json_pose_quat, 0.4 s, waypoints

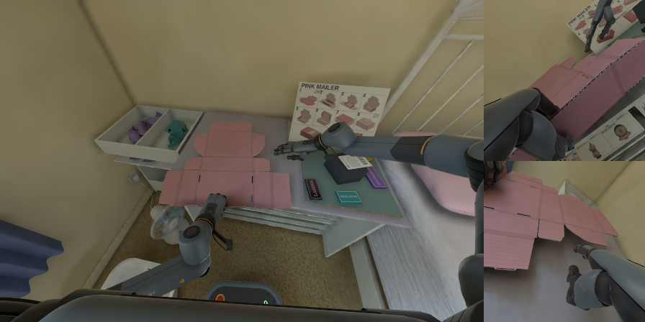R 627 -216 811, 0 0 -100, 46 89 0, 49, tips 28 82 93, 33 143 96, 6 153 101, -22 144 97. L 415 92 770, 40 -6 -91, -91 13 -40, 0, tips 17 -39 123, 24 -53 124, 6 -51 124, -13 -49 120. Base. Head 3 48. Camera 128 4 1362, 67 4 -74, 5 -100 0
{"right": {"position": [0.627, -0.216, 0.811], "rotation": [0.000, -0.235, -0.972, 0.002], "gripper": 0.049, "thumb": [0.028, 0.082, 0.093], "index": [0.033, 0.143, 0.096], "middle": [0.006, 0.153, 0.101], "ring": [-0.022, 0.144, 0.097]}, "left": {"position": [0.415, 0.092, 0.770], "rotation": [0.133, -0.642, 0.738, -0.158], "gripper": 0.000, "thumb": [0.017, -0.039, 0.123], "index": [0.024, -0.053, 0.124], "middle": [0.006, -0.051, 0.124], "ring": [-0.013, -0.049, 0.120]}, "base": [0.000, 0.000, 0.000], "head": [0.052, 0.839]}

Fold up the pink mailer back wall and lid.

{"right": {"position": [0.655, -0.191, 0.779], "rotation": [-0.009, -0.234, -0.972, -0.031], "gripper": 0.050, "thumb": [0.028, 0.082, 0.092], "index": [0.034, 0.143, 0.097], "middle": [0.006, 0.153, 0.102]}, "left": {"position": [0.416, 0.093, 0.769], "rotation": [0.132, -0.643, 0.738, -0.157], "thumb": [0.022, -0.072, 0.105], "index": [0.022, -0.030, 0.112], "middle": [0.006, -0.042, 0.119], "ring": [-0.012, -0.045, 0.119]}, "head": [0.055, 0.838]}
